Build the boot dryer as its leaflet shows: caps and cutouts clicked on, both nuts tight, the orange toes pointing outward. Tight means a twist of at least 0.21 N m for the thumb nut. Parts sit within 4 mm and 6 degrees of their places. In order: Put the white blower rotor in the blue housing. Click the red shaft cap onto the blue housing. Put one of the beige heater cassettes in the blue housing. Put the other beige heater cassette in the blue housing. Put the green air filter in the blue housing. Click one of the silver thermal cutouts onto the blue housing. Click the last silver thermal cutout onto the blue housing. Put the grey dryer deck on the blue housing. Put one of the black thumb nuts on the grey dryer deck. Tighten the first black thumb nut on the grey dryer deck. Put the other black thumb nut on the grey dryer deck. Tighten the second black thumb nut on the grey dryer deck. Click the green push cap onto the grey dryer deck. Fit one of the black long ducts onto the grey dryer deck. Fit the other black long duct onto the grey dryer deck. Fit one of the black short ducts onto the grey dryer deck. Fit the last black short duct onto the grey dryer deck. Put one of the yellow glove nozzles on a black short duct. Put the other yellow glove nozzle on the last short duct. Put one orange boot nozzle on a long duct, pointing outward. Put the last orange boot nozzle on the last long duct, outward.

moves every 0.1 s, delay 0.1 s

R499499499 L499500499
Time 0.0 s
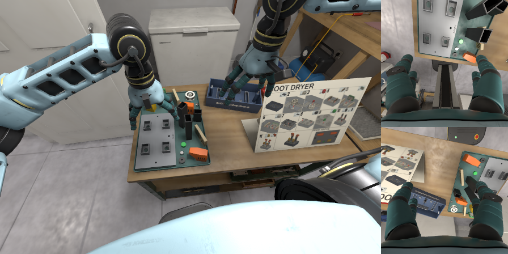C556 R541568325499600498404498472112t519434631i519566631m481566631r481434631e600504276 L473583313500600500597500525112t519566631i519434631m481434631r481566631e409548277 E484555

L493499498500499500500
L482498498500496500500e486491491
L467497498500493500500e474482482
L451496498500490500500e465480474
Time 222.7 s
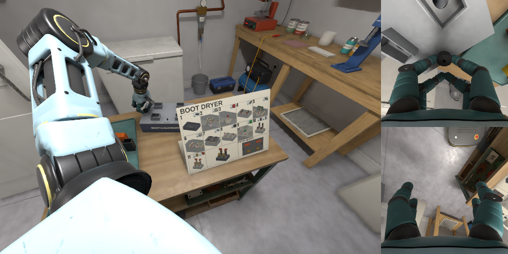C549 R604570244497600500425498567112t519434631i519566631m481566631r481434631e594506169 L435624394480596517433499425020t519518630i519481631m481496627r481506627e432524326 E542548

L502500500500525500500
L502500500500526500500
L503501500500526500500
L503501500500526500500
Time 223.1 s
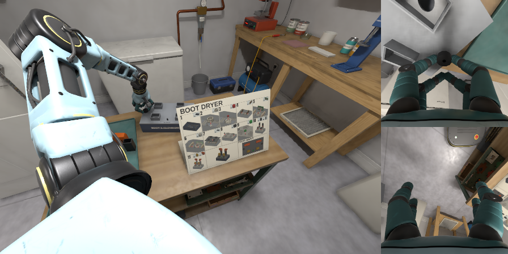C549 R604570244497600500425498567112t519434631i519566631m481566631r481434631e594506169 L436624395485597521418499443020t519518630i519481631m481496627r481506627e429525324 E542548

L503500500500526500500
L503500500500526500500
L503500500501526500500
L503500499501526501500
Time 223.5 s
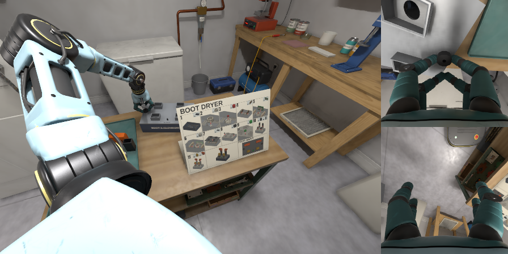C549 R604570244497600500425498567112t519434631i519566631m481566631r481434631e594506169 L437624396491597524405500468020t519518630i519481631m481496627r481506627e424526322 E542548

L504500499501526500500
L503500499500526500500
L503500499500526500500
L503500498500526500500
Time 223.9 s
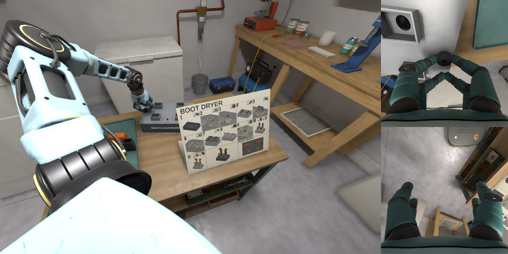C549 R604570244497600500425498567112t519434631i519566631m481566631r481434631e594506169 L438624396498596527400500495020t519518630i519481631m481496627r481506627e420528320 E542548

L503500498500526500500
L503500498500526500500
L503500498500526500500
L502500497500526500500
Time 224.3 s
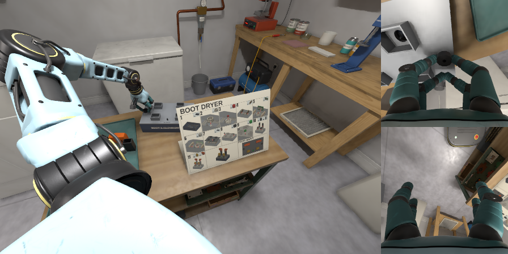C549 R604570244497600500425498567112t519434631i519566631m481566631r481434631e594506169 L439624396506596526403500523020t519518630i519481631m481496627r481506627e417531319 E542548

L502500498501525500500
L502500498501518500500
hold
hold
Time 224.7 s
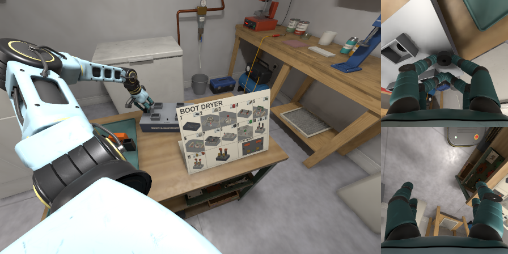C549 R604570244497600500425498567112t519434631i519566631m481566631r481434631e594506169 L440624396512596524412500548020t519518630i519481631m481496627r481506627e414534318 E542548

L500500499500502500500
hold
hold
hold
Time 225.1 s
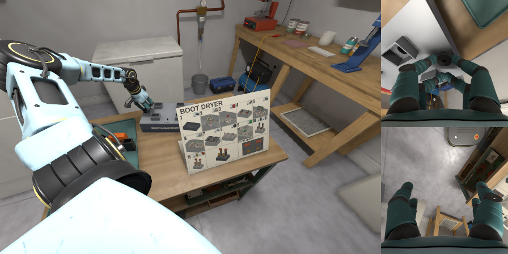C549 R604570244497600500425498567112t519434631i519566631m481566631r481434631e594506169 L441624396513596523414500551020t519518630i519481631m481496627r481506627e414535318 E542548

L500500498500508500500
L501500498500516500500
L502500497500522500500
L502500496500525500500
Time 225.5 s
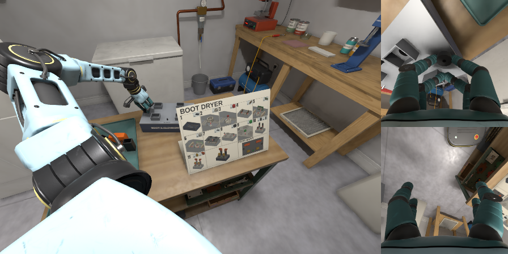C549 R604570244497600500425498567112t519434631i519566631m481566631r481434631e594506169 L441624395515596521419500559020t519518630i519481631m481496627r481506627e414536318 E542548

L502500496501526500500
L502500496501527500500
L501500496501527500500
L501500496500527500500
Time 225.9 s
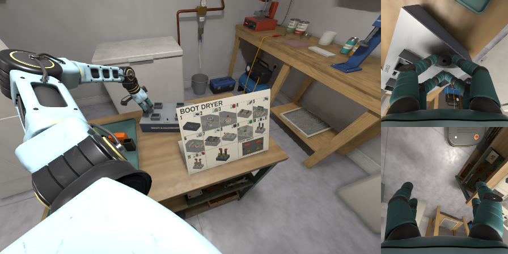C549 R604570244497600500425498567112t519434631i519566631m481566631r481434631e594506169 L442624394521596517439499579020t519518630i519481631m481496627r481506627e413539318 E542548

L501500496500527500500
L501500496500527500500i500533482
L501500496500527500500
L500500496500527500500
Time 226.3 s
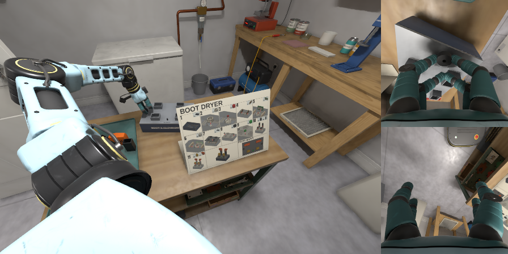C549 R604570244497600500425498567112t519434631i519566631m481566631r481434631e594506169 L443624393525596510465500594020t519518630i519481631m481496627r481506627e412543318 E542548

L500500496500527500500
L500500496501526500500
L500500496501526500500
L500500496501527500500
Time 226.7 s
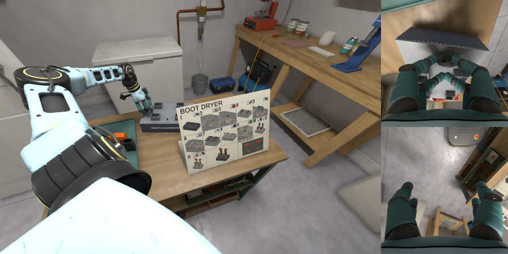C549 R604570244497600500425498567112t519434631i519566631m481566631r481434631e594506169 L443624392526596502493500600020t519518630i519481631m481496627r481506627e413548319 E542548

L499501496500527500500
L499501496500527500500
L499501496500527500500
L498501496500527500500
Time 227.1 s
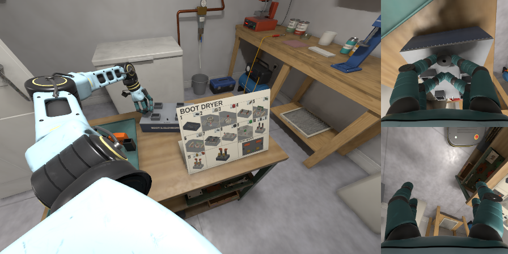C549 R604570244497600500425498567112t519434631i519566631m481566631r481434631e594506169 L443624391526596495522499598020t519518630i519481631m481496627r481506627e414553321 E542548

L498501496500526500500
L498501496500526500500
L498501497500526500500
L498501497500527500500
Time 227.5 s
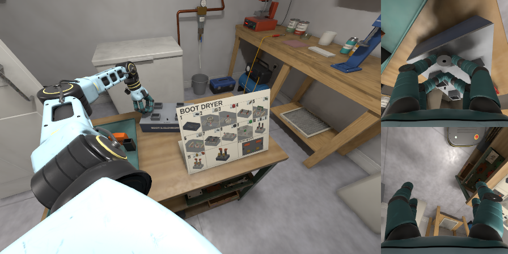C549 R604570244497600500425498567112t519434631i519566631m481566631r481434631e594506169 L443624390524596487549499587020t519518630i519481631m481496627r481506627e416559322 E542548

L498501497500527500500
L498501497500527500500
L498500497501527500500
L497500497501527500500
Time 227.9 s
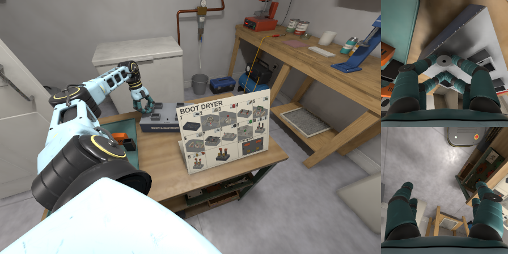C549 R604570244497600500425498567112t519434631i519566631m481566631r481434631e594506169 L442624389519596481572499570020t519518630i519481631m481496627r481506627e419564324 E542548

L497500497500527500500
L497500498500526500500
L498500498500519500500
hold
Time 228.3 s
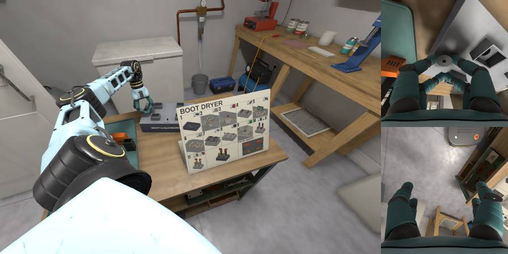C549 R604570244497600500425498567112t519434631i519566631m481566631r481434631e594506169 L441624388513596477588499547020t519518630i519481631m481496627r481506627e422565325 E542548

hold
hold
hold
hold
L499500499500508500500
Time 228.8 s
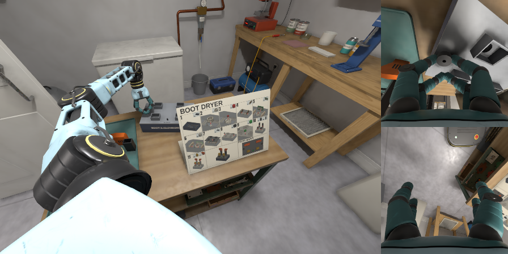C549 R604570244497600500425498567112t519434631i519566631m481566631r481434631e594506169 L441624387512596476591499541020t519518630i519481631m481496627r481506627e422566325 E542548

L498500499500516500500
L498500499500523500500
L497500499500525500500
L497500499500526500500
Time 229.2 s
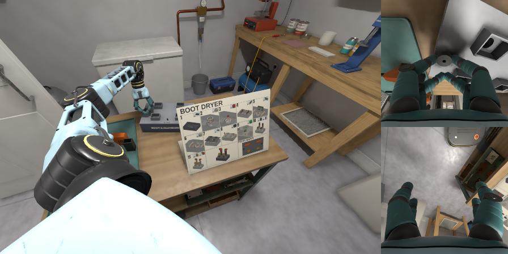C549 R604570244497600500425498567112t519434631i519566631m481566631r481434631e594506169 L440624387508596474597499526020t519518630i519481631m481496627r481506627e424566326 E542548

L496500499500527500500
L496500499501527500500
L496500499501527500500
L496500499501527500500
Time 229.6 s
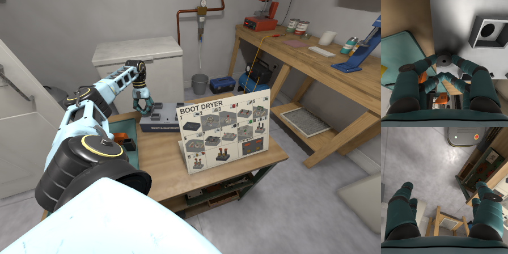C549 R604570244497600500425498567112t519434631i519566631m481566631r481434631e594506169 L439624387500596473600499497020t519518630i519481631m481496627r481506627e425567327 E542548

L497500499500527500500
L497500500500527500500
L497500500500526500500
L497500500500526500500
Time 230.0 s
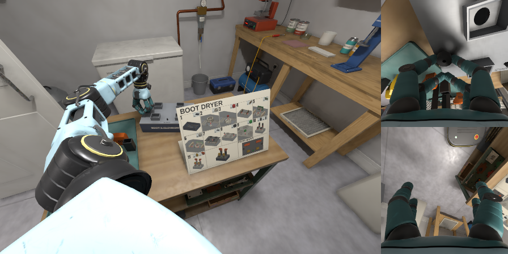C549 R604570244497600500425498567112t519434631i519566631m481566631r481434631e594506169 L437624387492596475595499468020t519518630i519481631m481496627r481506627e424566327 E542548

L497500500500526500500
L497500501500527500500
L497500501500527500500
L497500501500527500500
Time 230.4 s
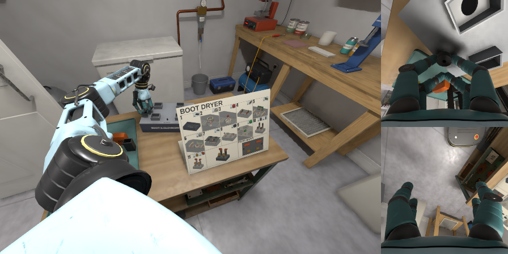C549 R604570244497600500425498567112t519434631i519566631m481566631r481434631e594506169 L436624388485596478582499443020t519518630i519481631m481496627r481506627e424565326 E542548

L497501501500527500500
L498501501500527500500
L498501501500527500500
L498501501500526500500
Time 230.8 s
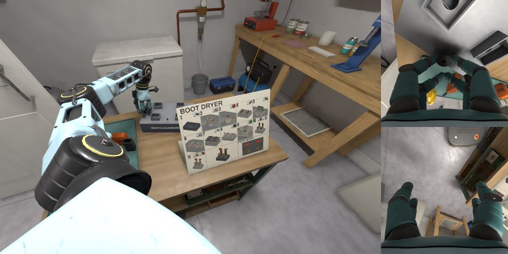C549 R604570244497600500425498567112t519434631i519566631m481566631r481434631e594506169 L435624388480596483562499421020t519518630i519481631m481496627r481506627e422564326 E542548

L499501502500526500500
L499500502500526500500
L499500502500527500500
L499500502499527500500
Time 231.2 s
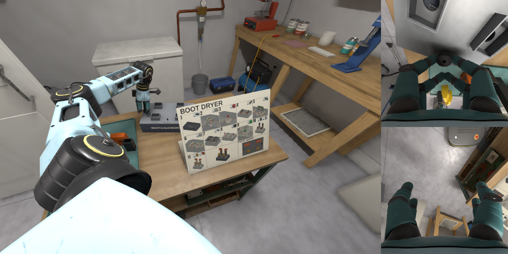C549 R604570244497600500425498567112t519434631i519566631m481566631r481434631e594506169 L434624390476596490537500407020t519518630i519481631m481496627r481506627e420563325 E542548

L500500502500527500500
L500500502500527500500
L500500502500527500500
L500500502500527500500
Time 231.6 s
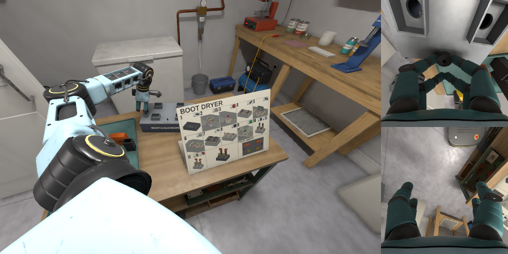C549 R604570244497600500425498567112t519434631i519566631m481566631r481434631e594506169 L434624391473596497509500400020t519518630i519481631m481496627r481506627e418560323 E542548

L500500502500525500500
L500500501500518500500
hold
hold
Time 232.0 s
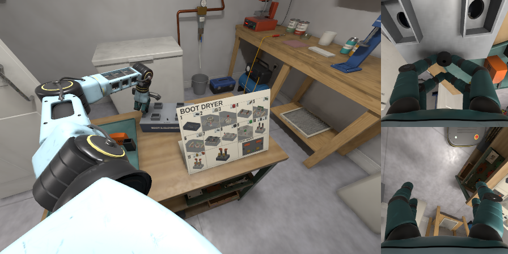C549 R604570244497600500425498567112t519434631i519566631m481566631r481434631e594506169 L434624392473596504484499401020t519518630i519481631m481496627r481506627e416557322 E542548

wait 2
L501499499500500500500t500484495i500526488m500513493r500487493
L500498499t500495499i500509497m500505498r500495498
Lt500501500i500499500m500499500r500501500
Lt500503500i500497500m500497500r500503500
Lt500505500i500495500m500495500r500505500
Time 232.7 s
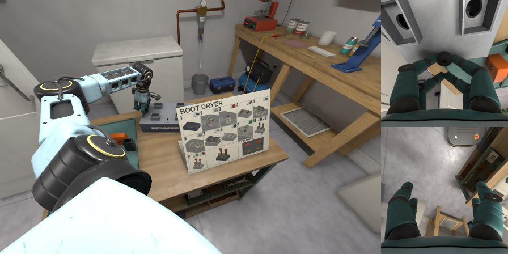C549 R604570244497600500425498567112t519434631i519566631m481566631r481434631e594506169 L434624392474596504481499402024t519520631i519480631m481494627r481508627e416557322 E542548

Lt500509499i500491499m500485502r500514502
Lt500508500i500493500m500483503r500515503
Lt500503500i500497500m500485503r500514503
Lm500490502
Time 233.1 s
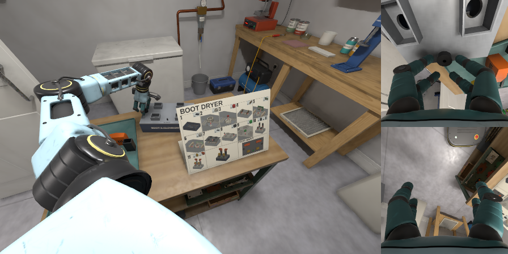C549 R604570244497600500425498567112t519434631i519566631m481566631r481434631e594506168 L434624392474596504482499402040t519528631i519472631m481481629r481520629e416557322 E542548

Lr500505501
Lm500497501
hold
L500499498500499500500
L500498498500492500500
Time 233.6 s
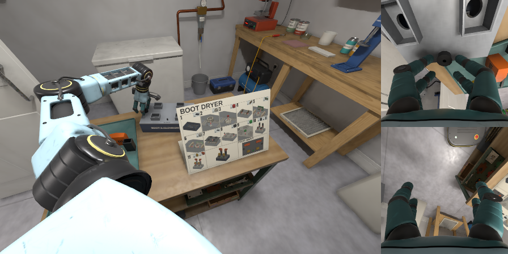C549 R604570244497600500425498567112t519434631i519566631m481566631r481434631e594506168 L434624392474596504482499402038t519527631i519473631m481473631r481526631e416557322 E542548

L500498497500484500500
L501496497500478500500
L500495496500475500500
L501494496500474500500
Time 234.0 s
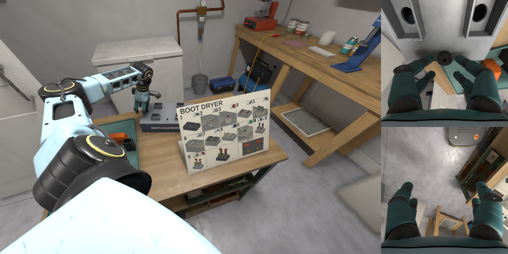C549 R604570244497600500425498567112t519434631i519566631m481566631r481434631e594506168 L434623391473596500498499400038t519527631i519473631m481473631r481526631e417558322 E542548

L500493496500473500500
L501493496500473500500
L501494495500473500500
L501495495500474500500
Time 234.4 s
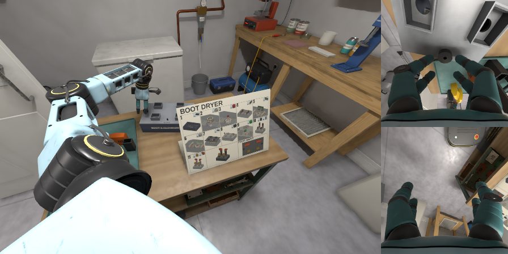C549 R604570244498600500425498567112t519434631i519566631m481566631r481434631e594506168 L434622390475596492526499404038t519527631i519473631m481473631r481526631e419561324 E542548

L501497495500474501500
L501497496500474501500
L502498496500473500500
L502498496500473500500
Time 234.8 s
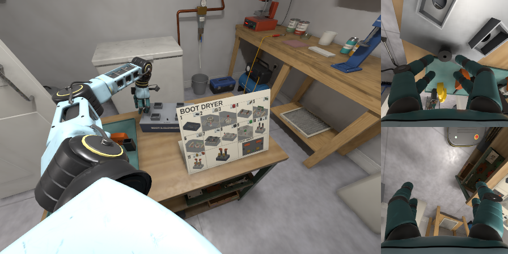C549 R604570244498600500425498567112t519434631i519566631m481566631r481434631e594506168 L435621389478596485553499415038t519527631i519473631m481473631r481526631e421563325 E542548

L502498496501473500500
L502499496500474500500
L502500496500474500500
L502500497500474500500
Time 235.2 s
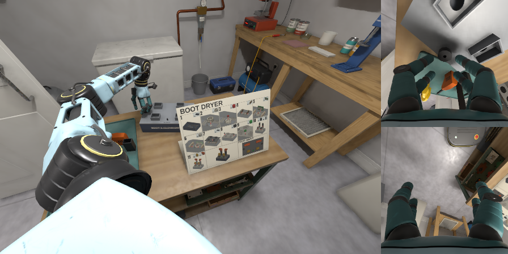C549 R604570244498600500425498567112t519434631i519566631m481566631r481434631e594506168 L436621388483596479575499434038t519527631i519473631m481473631r481526631e423564326 E542548

L503499497500474501500
L503499497500473501500
L503499497500473500500
L503499498501473500500
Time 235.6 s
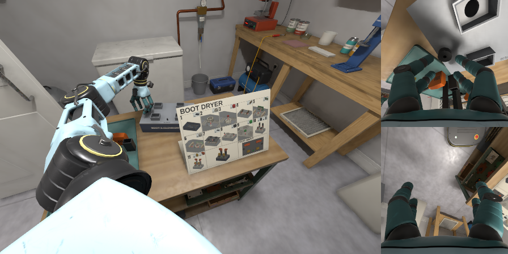C549 R604570244497600500425498567112t519434631i519566631m481566631r481434631e594506168 L437621387489596475591499458038t519527631i519473631m481473631r481526631e424565327 E542548

L503499498501474500500
L503499498500474500500
L503499498500474500500
L503499498500474500500
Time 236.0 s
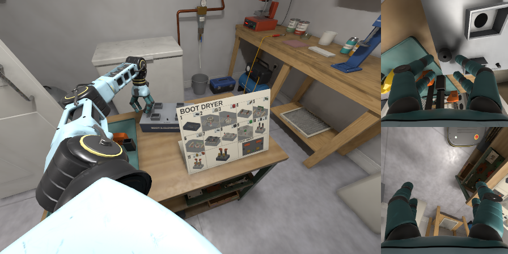C549 R604570244497600500425498567112t519434631i519566631m481566631r481434631e594506168 L438621387497596474599499485038t519527631i519473631m481473631r481526631e424565327 E542548

L503499499500473500500
L503498499500473500500
L503498499500473500500
L503498499500474500500
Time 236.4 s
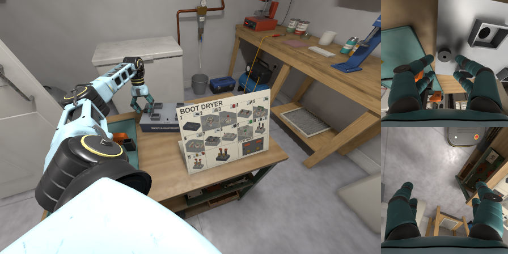C549 R604570244497600500425498567112t519434631i519566631m481566631r481434631e594506168 L439621387505596474599499515038t519527631i519473631m481473631r481526631e424565326 E542548

L503499499500474500500
L503499500500474500500
L503499500500473500500
L503499500500473500500
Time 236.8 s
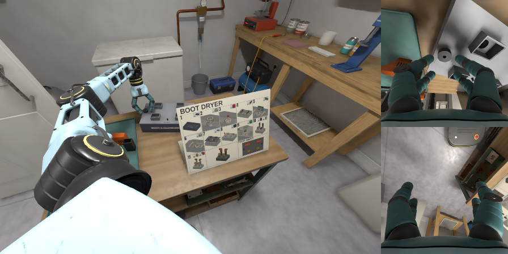C549 R604570244497600500425498567112t519434631i519566631m481566631r481434631e594506168 L441621388512596476591499542038t519527631i519473631m481473631r481526631e422564325 E542548

L502499500501473500500
L502499501501474500500
L501499501500474500500
L502499501500474500500
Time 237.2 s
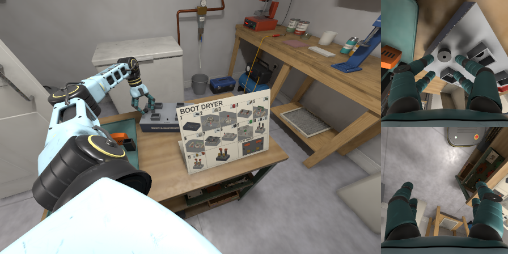C549 R604570244497600500425498567112t519434631i519566631m481566631r481434631e594506168 L441621388518596481575499566038t519527631i519473631m481473631r481526631e419562324 E542548

L501499501500473500500
L502499501500473500500
L501498501500473500500
L501498501500474499500
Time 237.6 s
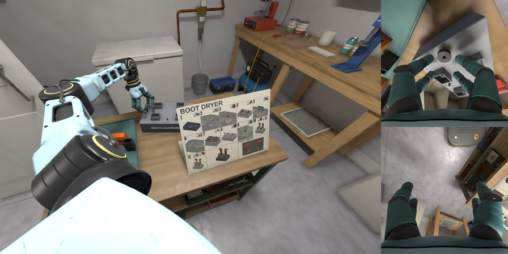C549 R604570244497600500425498567112t519434631i519566631m481566631r481434631e594506168 L442621389523596486553500585038t519527631i519473631m481473631r481526631e417559322 E542548

L501498501500474500500
L501499501500474500500
L500499501500473500500
L500499501501473500500
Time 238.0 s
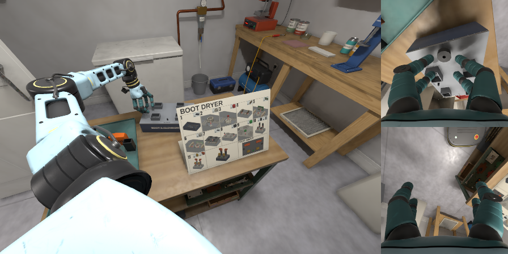C549 R604570244497600500425498567112t519434631i519566631m481566631r481434631e594506168 L443621391525596493527500596038t519527631i519473631m481473631r481526631e414554321 E542548

L500499501501473500500
L500499501500474500500
L500499502500474499500
L500499502500474499500
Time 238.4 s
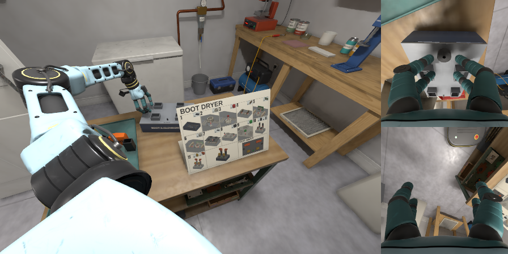C549 R604570244498600500425498567112t519434631i519566631m481566631r481434631e594506169 L443621392526597501498499600038t519527631i519473631m481473631r481526631e413548319 E542548

L499499502500473500500
L499499501500473500500
L499499501500473500500
L498498501501474500500
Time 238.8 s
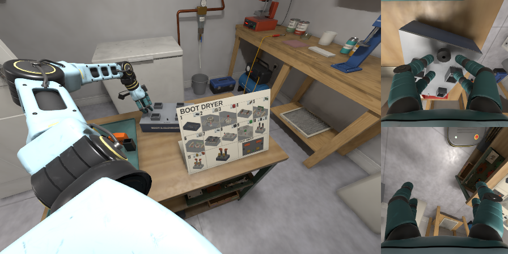C549 R604570244498600500425498567112t519434631i519566631m481566631r481434631e594506169 L442621393525596508469500595038t519527631i519473631m481473631r481526631e412543318 E542548

L498499501500474500500e502484499
L498499501500474500500e503484499
L498499501500473500500e503486500
L498499501500473500500
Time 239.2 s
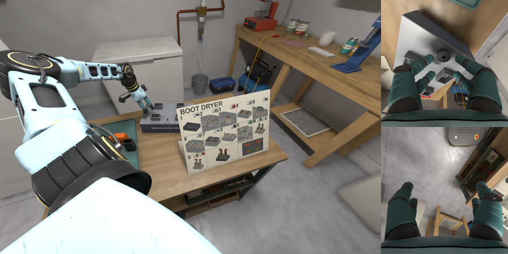C549 R604570244498600500425498566112t519434631i519566631m481566631r481434631e594506169 L442622394521596515444500583038t519527631i519473631m481473631r481526631e413539317 E542548

L498498501500474500500
L498498500500474500500
L498499500500474500500
L497499500501474500500
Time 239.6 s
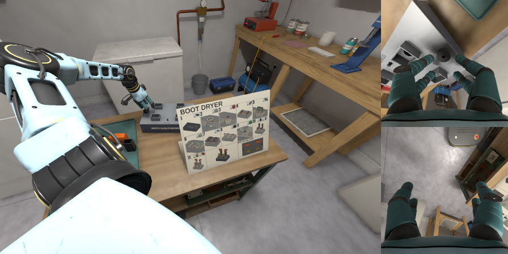C549 R604571244498600500425498567112t519434631i519566631m481566631r481434631e594506169 L441622395516597521422500563038t519527631i519473631m481473631r481526631e413535317 E542548

L497499500500473500500
L497499500500473500500
L497499499500473500500
L497499499500474500500
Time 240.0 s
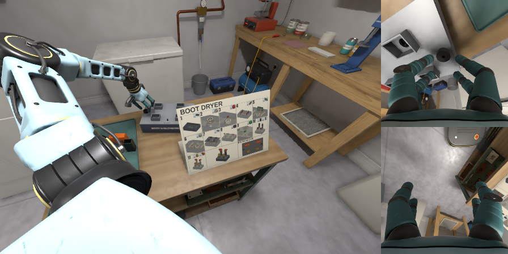C549 R604571244498600500425498567112t519434631i519566631m481566631r481434631e594506169 L440622396509597524407499538038t519527631i519473631m481473631r481526631e415532318 E542548

L497498499500474500500
L497498499500474500500
L497498499501473500500
L497499499501473500500
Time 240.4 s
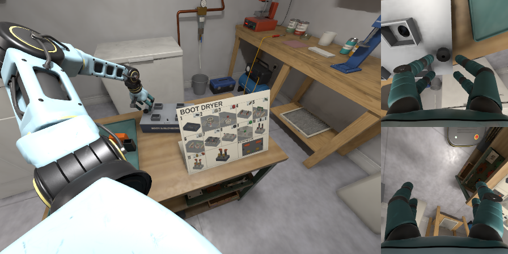C549 R604571244498600500425498567112t519434631i519566631m481566631r481434631e594506169 L438622396502597526401499510038t519527631i519473631m481473631r481526631e418528319 E542548

L497499498500473500500
L497499498500474500500
L497500498500474500500
L497501498500474500500
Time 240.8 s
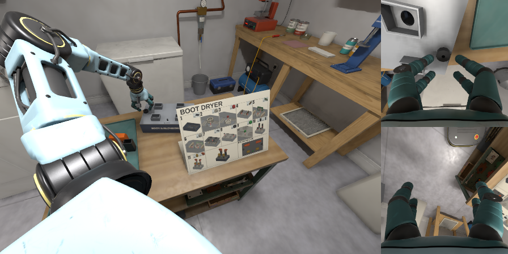C549 R604571244498600500425498567112t519434631i519566631m481566631r481434631e594506169 L437622396494596526402499481038t519527631i519473631m481473631r481526631e423525321 E542548

L497503497500473500500
L498503497500473500500
L498504497500474500500
L498504497500474500500
